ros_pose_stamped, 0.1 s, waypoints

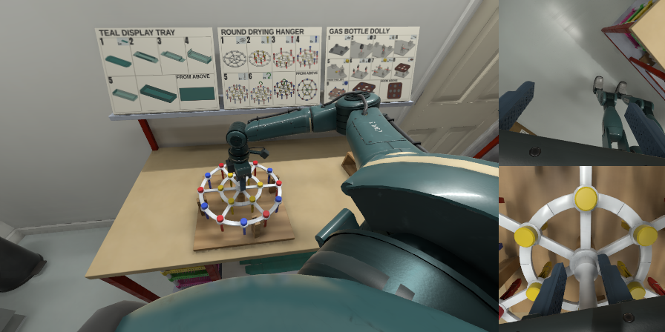R 454 -284 947, -1 0 -100, -95 32 0, 39. L 406 398 1162, 0 0 -100, 0 -100 0, 110. Base. Head -37 42. Camera 96 -51 1412, 59 -45 -67, -61 -79 0
right_pose: {position: {x: 0.4538, y: -0.2842, z: 0.9472}, orientation: {x: 0.585, y: -0.811, z: 0.000, w: 0.004}}
right_gripper: {position: 0.0392}
left_pose: {position: {x: 0.4059, y: 0.3981, z: 1.1619}, orientation: {x: 1.000, y: 0.001, z: 0.000, w: 0.000}}
left_gripper: {position: 0.1100}
base: {forward: 0.0000, left: 0.0000, turn_left: 0.000}
head: {pan: -0.653, tilt: 0.728}

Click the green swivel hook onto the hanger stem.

right_pose: {position: {x: 0.4538, y: -0.2842, z: 0.9552}, orientation: {x: 0.583, y: -0.812, z: 0.003, w: 0.001}}
left_pose: {position: {x: 0.4058, y: 0.3982, z: 1.1613}, orientation: {x: 1.000, y: 0.001, z: 0.000, w: 0.000}}
base: {forward: -0.0001, left: 0.0001, turn_left: 0.000}
head: {pan: -0.640, tilt: 0.730}
